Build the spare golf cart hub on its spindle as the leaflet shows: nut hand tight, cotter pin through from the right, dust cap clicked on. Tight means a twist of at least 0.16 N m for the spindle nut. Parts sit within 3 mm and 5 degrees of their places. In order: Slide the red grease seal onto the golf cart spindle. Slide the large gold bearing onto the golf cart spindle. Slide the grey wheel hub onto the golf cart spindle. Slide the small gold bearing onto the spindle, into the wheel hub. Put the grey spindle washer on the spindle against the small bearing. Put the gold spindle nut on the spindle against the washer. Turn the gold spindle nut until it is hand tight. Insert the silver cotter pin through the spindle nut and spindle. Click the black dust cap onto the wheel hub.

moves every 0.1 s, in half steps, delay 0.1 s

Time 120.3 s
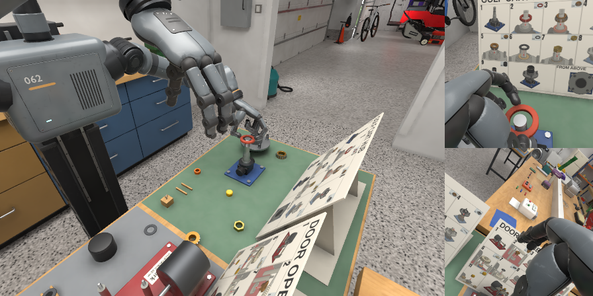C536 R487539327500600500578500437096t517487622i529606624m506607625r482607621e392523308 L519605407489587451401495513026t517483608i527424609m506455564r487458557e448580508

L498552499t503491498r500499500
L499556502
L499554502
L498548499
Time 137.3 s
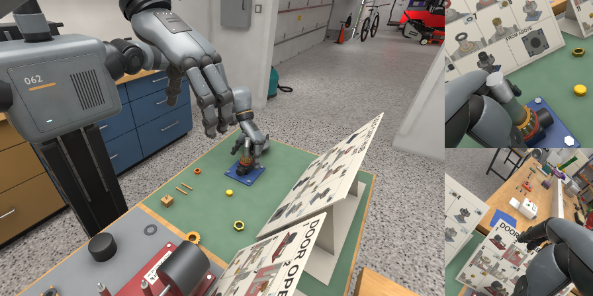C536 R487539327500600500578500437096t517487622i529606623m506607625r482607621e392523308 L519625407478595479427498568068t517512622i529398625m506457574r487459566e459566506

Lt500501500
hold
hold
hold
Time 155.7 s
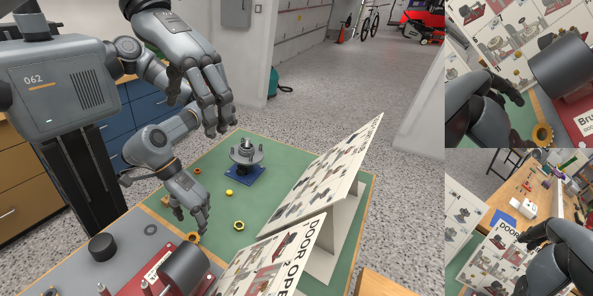C536 R487539327500600500578500437096t517487622i529606623m506607625r482607621e392523308 L478620336502600499413502549034t517488624i527419625m506456575r487460566e478585437

hold
L499520502
L498538506
L498542506
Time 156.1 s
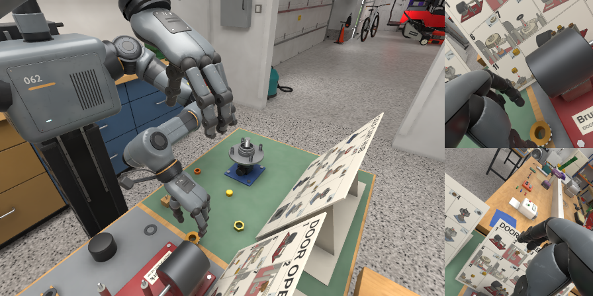C536 R487539327500600500578500437096t517487622i529606623m506607625r482607621e392523308 L478623336502600499413502549034t517488624i527419625m506456575r487460566e477586437

L499536502
L499532502
L499528502e499504504
L500526500e499502502
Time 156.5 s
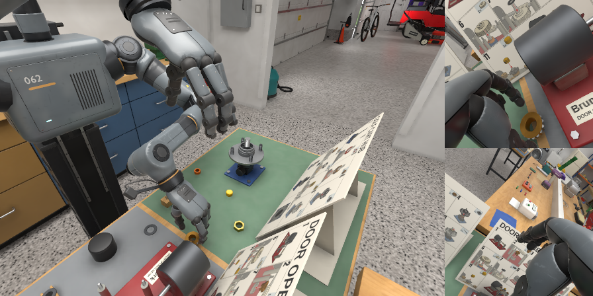C536 R487539327500600500578500437096t517487622i529606623m506607625r482607621e392523308 L478631337502600499413502549034t517488624i527419625m506456575r487460566e476589439

L502524501
L500514500
hold
hold
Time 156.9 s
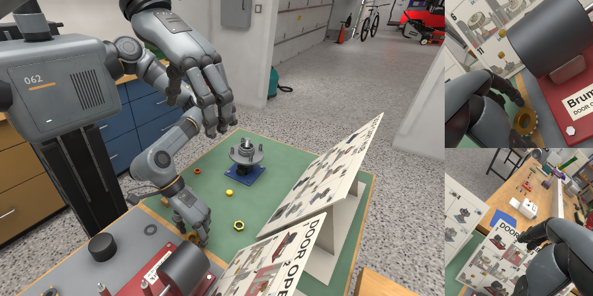C536 R487539327500600500578500437096t517487622i529606623m506607625r482607621e392523308 L478635337502600499413502549034t517488624i527419625m506456575r487460566e475589439

hold
Lt500493500i499506500
Lt500488500i499511500
Lt500487500i499512500
Lt500489500i499511500
Lt500500499i500501500
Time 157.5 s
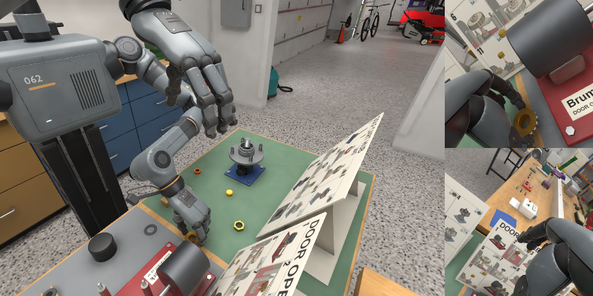C536 R487539327500600500578500437096t517487622i529606623m506607625r482607621e392523308 L478635337502600499413502549022t517480624i526427625m506456575r487460566e475590439

Lt501495498i499506498m500500498r500500498
Lt502490497i499511497m500500497r500500497
Lt502488498i499512497
Lt502487498i499512497m500500497r500500497
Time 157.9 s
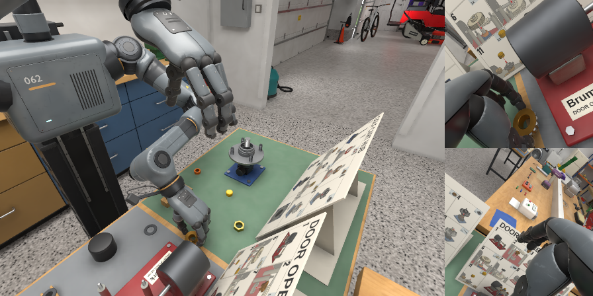C536 R487539327500600500578500437096t517487622i529606623m506607625r482607621e392523308 L478635337502600499413502549021t516480623i526428625m506456573r487459564e475590439

Lt502487498m500500497r500500497
Lm500500497
Lm500500497r500500497
hold
L501488503m500500497r500499497
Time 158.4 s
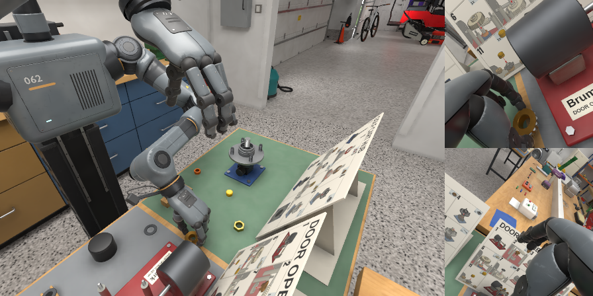C536 R487539327500600500578500437096t517487622i529606623m506607625r482607621e392523308 L478635337502600499413502549020t516479623i526428624m506456569r487459561e475590439

L504468506
L515456523
L530452550m500500497r500499498
L541454572e522472571
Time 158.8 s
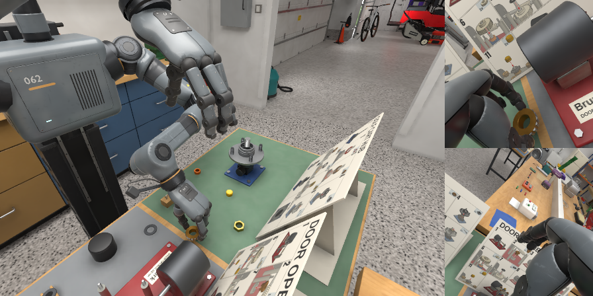C536 R487539327500600500578500437096t517487622i529606623m506607625r482607621e392523308 L480628340502600498413502549020t516479623i526428624m506456566r487458558e478587445

L546454580e520464581
L549452583
L549454583
L548454581
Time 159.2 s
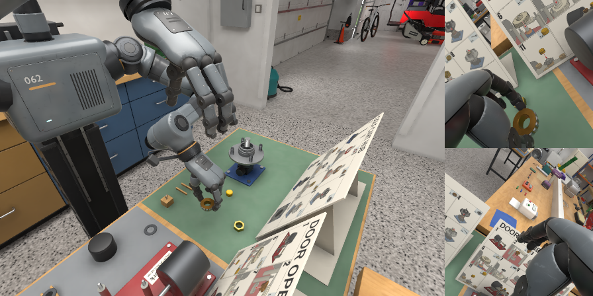C536 R487539328500600500578500437096t517487622i529606623m506607625r482607621e392523308 L489619356502600498413503549020t516479623i526428624m506456564r486458556e480581459

L547452583
L549450583e493434585
L551452584e486424585
L551452584e477418581
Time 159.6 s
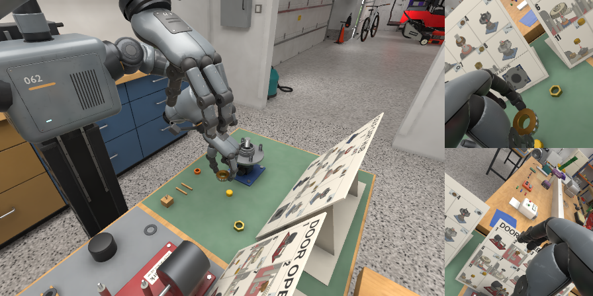C536 R487539327500600500578500437096t517487622i529606624m506607625r482607621e392523308 L500609374502600498413503549020t516479623i526428624m506456563r486458556e480570479

L547452583e468410576
L548452581e462396569
L547452583e450372558
L543458577e441344535
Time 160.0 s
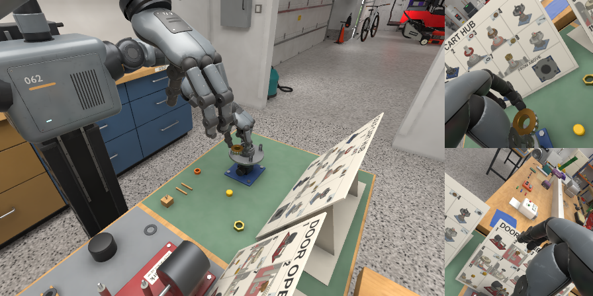C536 R487539328500600500578500437096t517487622i529606623m506607625r482607621e392523308 L511599392502600498413502549020t516479623i526428624m506456563r486458556e473549496

L536470563e438326499
L526488544e453372482
L515510523e484460492
L506524507e506512502
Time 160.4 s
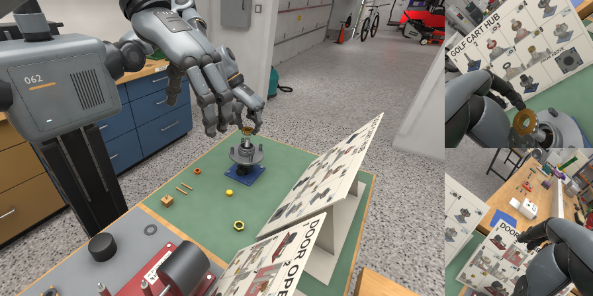C536 R487539328500600500578500437096t517487622i529606623m506607625r482607621e392523308 L519592406502600498413502549020t516479623i526428624m506456563r486458556e461517499

Le507514503
L501504503t504487498i499512497m500499500r500499500
hold
hold
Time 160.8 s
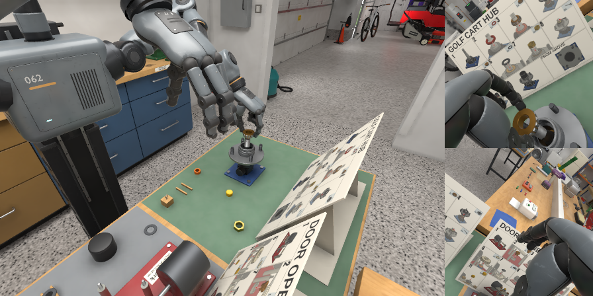C536 R487539328500600500578500437096t517487622i529606623m506607625r482607621e392523308 L520596407502600498413502549021t516479623i526428624m506456563r486458556e461518499

hold
hold
L502504501
L500508500
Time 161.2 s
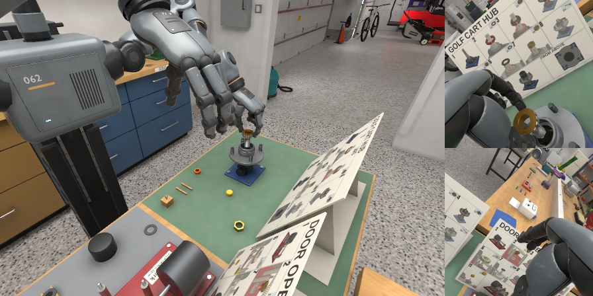C536 R487539327500600500578500437096t517487622i529606623m506607625r482607621e392523308 L519596407502600499413502549021t517479623i526428624m506455563r486457556e461518499

L500510500
L500512500
L498512499
L498512499
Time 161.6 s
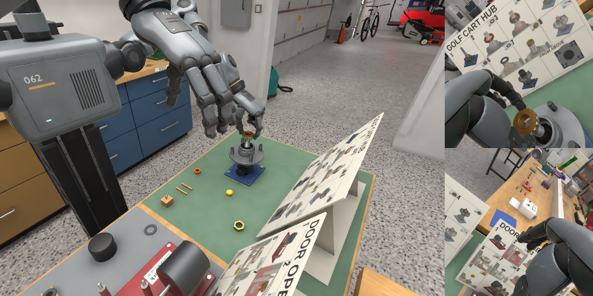C536 R487539327500600500578500437096t517487622i529606623m506607625r482607621e392523308 L520598407502600499413502549021t517479623i526428624m506455563r486457556e462521500

L500510500
L500510500
L500512500
L498512499
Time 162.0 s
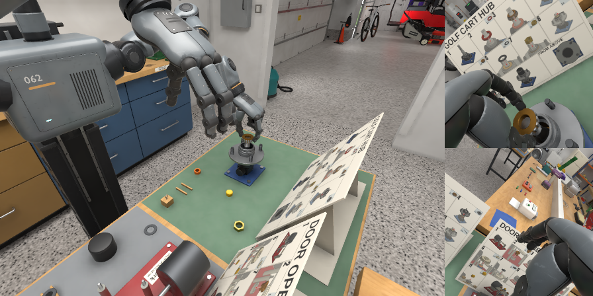C536 R487539328500600500578500437096t517487622i529606624m506607625r482607621e392523308 L520600407502600499413502549021t517480623i526428624m506455563r486457556e463525500

L498512499t501487498
L498512499
L500510500
L500510500
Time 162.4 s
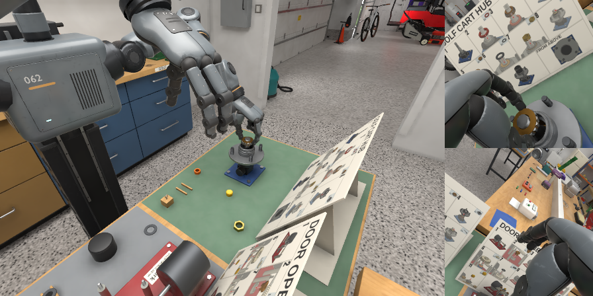C536 R487539328500600500578500437096t517487622i529606623m506607625r482607621e392523308 L519603407502600499413502549021t516479623i526428624m506455563r486457556e464528501

L500510500
L498510499
L498510499
L500508500
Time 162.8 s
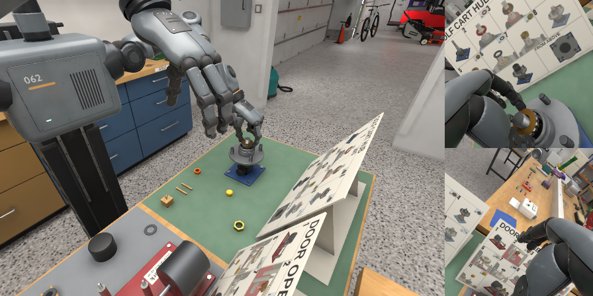C536 R487539327500600500578500437096t517487622i529606623m506607625r482607621e392523308 L519606407502600499413502549021t516479624i526429624m506455563r486457556e465531501

L500504500
hold
hold
Lt503488498i499510498
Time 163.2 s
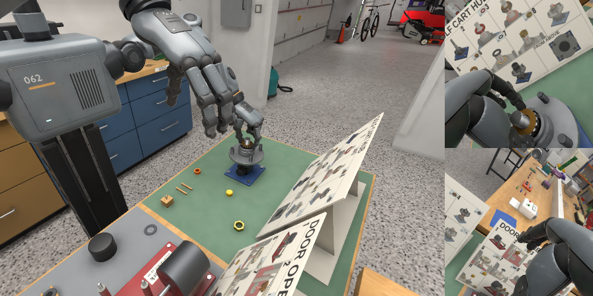C536 R487539327500600500578500437096t517487622i529606623m506607625r482607621e392523308 L519607407502600499413502549021t516479623i526428624m506455563r486457556e465533502

Lt503498501i500500502m500500502
Lt502510502i501485503m500501505r500501503
Lt501523501i503470500m500501508r500501505
Lt500528499m500499507r500502508
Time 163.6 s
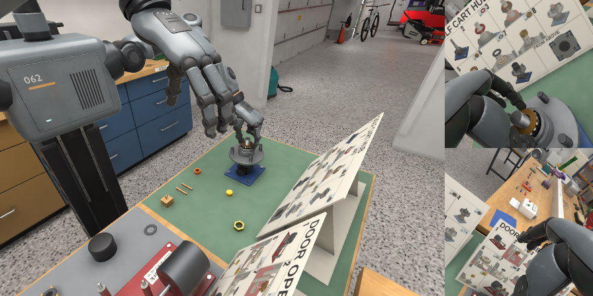C536 R487539328500600500578500437096t517487622i529606623m506607625r482607621e392523308 L519607407502600499413502549029t517483625i526421627m506456567r486457558e465533502

L500502500i502483497m500500506
Lt500515497i501492498m500500504r500501505
Lr500501503
hold
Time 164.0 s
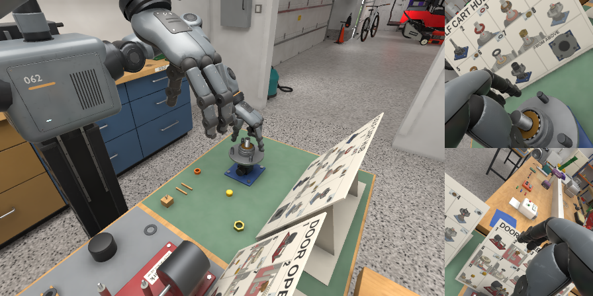C536 R487539327500600500578500437096t517487622i529606624m506607625r482607621e392523308 L519607407502600499413502549065t517508623i529397625m506456574r487459565e465533502

hold
hold
hold
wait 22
L491478495t500488502i500506501
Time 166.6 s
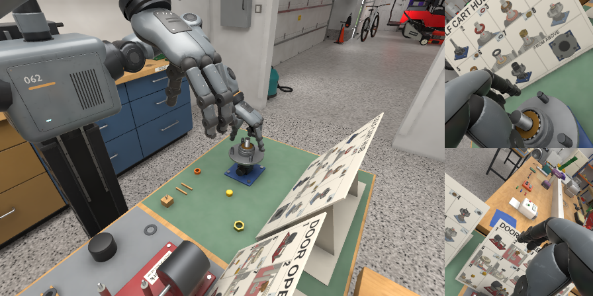C536 R487539327500600500578500437096t517487622i529606623m506607625r482607621e392523308 L519607407502600499413502549070t517513622i529396624m506456575r487460567e465533502

L482460485500504500500t500483500i499511501
L460476465500510500500t500483496i499510500
L439502446500516500500t500487491i499508499
L430516438500518500500t500488486i500507494
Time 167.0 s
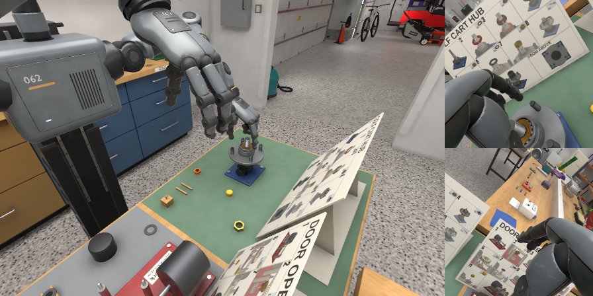C536 R487539327500600500578500437096t517487622i529606623m506607625r482607621e392523308 L513602402502600498416502553047t517495621i528408626m506456575r487460567e465531501

L428520438500520500500t500490488i499511487
L424520436500520500500t500496494i500511485
L425520434500520500500t500501500i500507492
L425520432500520500500t500494498i500504500m500500499r500500499
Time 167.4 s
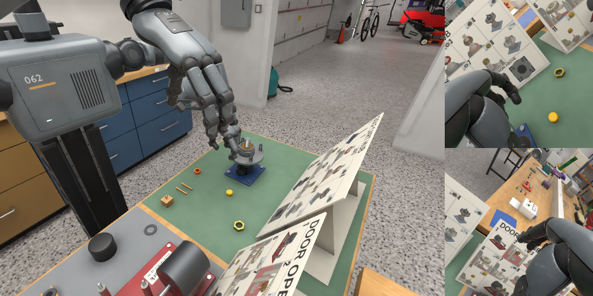C536 R487539328500600500578500437096t517487622i529606623m506607625r482607621e392523308 L497606388502600498424503565030t517485608i527421612m506456575r487460567e471552497

L427520433500520500500t500498499i500501498m500500501r500500501
L427520435500520500500t500497500i500502499m500501500r500500499
L426520437500518500500t500492499i499509494m500500498r500500498
L426518437500518500500t500501500i500500499m500500501r500499500
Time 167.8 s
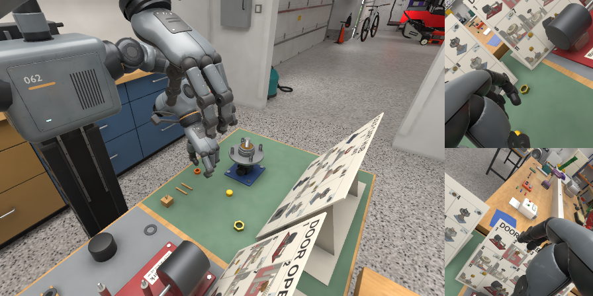C536 R487539327500600500578500437096t517487622i529606623m506607625r482607621e392523308 L481611373502600498435502576026t517483608i527424611m506456575r487460566e476569485

L426518437499520502500t500496498i500504497m500500499r500500499e512544430
L424520436499520502500t500505500i501495501m500500501r500500502e509540428
L424520436500520500500e501540425
L425518439500520500500m500500501e497536424
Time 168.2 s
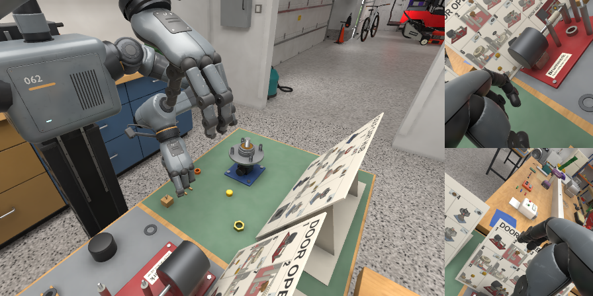C536 R487539327500600500578500437096t517487622i529606623m506607625r482607621e392523308 L464615359501600499447502585023t517481607i526426609m506456574r487460566e479580469

L428518442499518502500i500499500e496530428
L440520449497516501500
L455524461498512499500
L474532479
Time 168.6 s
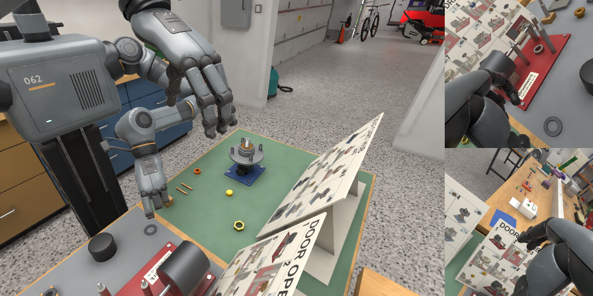C536 R487539327500600500578500437096t517487622i529606623m506607625r482607621e392523308 L450620347501600498458502591026t517483608i527424609m506456575r487460567e478587453

L490538494499502502500
L500526500
hold
hold
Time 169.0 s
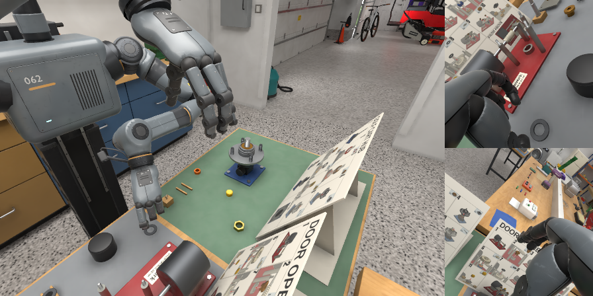C536 R487539328500600500578500437096t517487622i529606623m506607625r482607621e392523308 L448626345501600498460502592026t517483608i527424609m506456575r487460567e476590451

hold
L500520500
L501540498
L499542497
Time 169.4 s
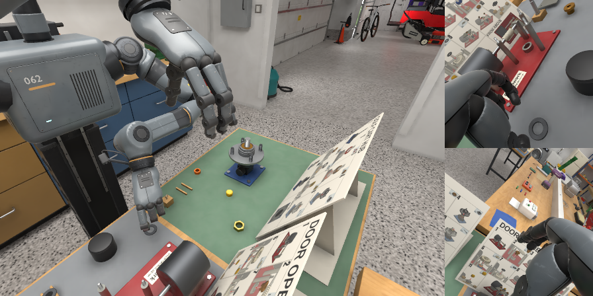C536 R487539327500600500578500437096t517487622i529606623m506607625r482607621e392523308 L448629345501600498460502591026t517483608i527424609m506456575r487460567e475590451

L498536499
L498534499
L500530500e497504503
L500526500
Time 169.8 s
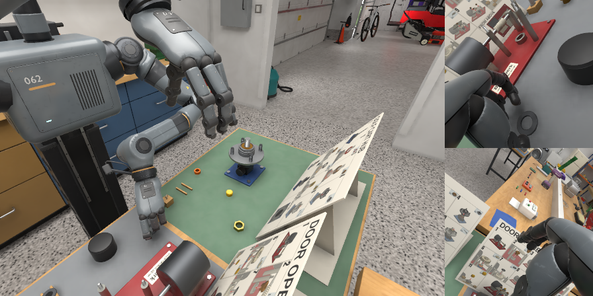C536 R487539327500600500578500437096t517487622i529606623m506607625r482607621e392523308 L448637345500600498460502591026t517483608i527424609m506456575r487460567e473593452

L502522501
L500514500
hold
hold
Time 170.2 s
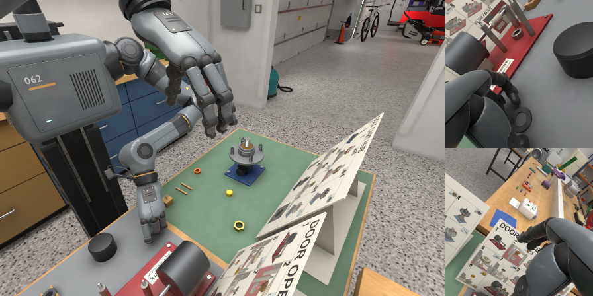C536 R487539328500600500578500437096t517487622i529606623m506607625r482607621e392523308 L448640345501600498460502591026t517483607i527424609m506456575r487460567e473594453

hold
Lt500497500i500503500
Lt500492500i499508500
Lt500496501i500501500
Lt500497500i500502499m500500498r500500498
Lt501496499i500504498m500500497r500500497
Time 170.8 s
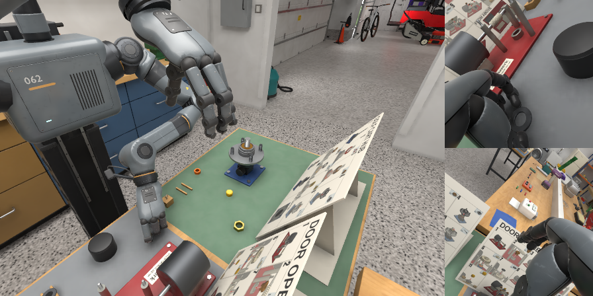C536 R487539328500600500578500437096t517487622i529606624m506607625r482607621e392523308 L448640345501600498460502591019t517479607i526429609m506456575r487460567e473594453

Lt501495499
Lm500500497r500500497
L500498500t500495500i500504500m500500497r500500497
L504482501m500500497
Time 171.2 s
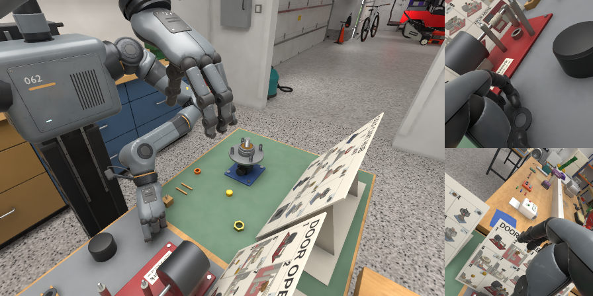C536 R487539328500600500578500437096t517487622i529606623m506607625r482607621e392523308 L448640345501600498460502591016t518477607i526431608m506456572r487460564e473594453

L509462505i499505499m500500497r500500497
L522442519500496500500t501495498i500506498m500500497r500500497
L537432536500490500500t501494498m500500497
L549426545500488500500i500506498m500500497r500499497e524454544
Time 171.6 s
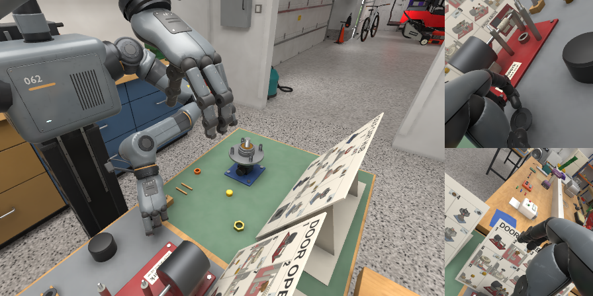C536 R487539327500600500578500437096t517487622i529606623m506607625r482607621e392523308 L450633347501600498459502591016t517476608i526431609m506456568r487460560e475591454

L554424549500490500500m500500497
L556424550501490498500
L556426550503488499500
L557426548502488501500m500499499r500499499
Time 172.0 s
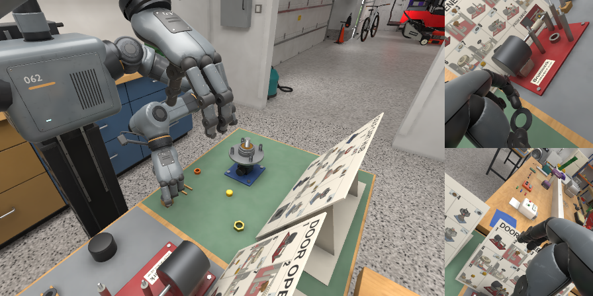C536 R487539328500600500578500437096t517487622i529606624m506607625r482607621e392523308 L462617357501600497451503587016t517476608i526431609m506456564r487459557e479581466

L557430548500490500500
L558436550500490500500e480504546
L561444554502488501500e455568532
L569464561502488501500e455554538
